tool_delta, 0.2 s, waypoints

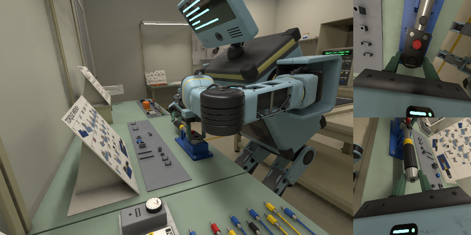R -21 313 967, -11 40 -91, -66 -71 -23, 33. L 68 297 704, 0 100 -1, 94 0 33, 56. Base. Camera 368, -2 28 96, 100 6 0

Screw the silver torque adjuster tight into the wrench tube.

R501500500507500510467 L500500500500500500490 B500500500
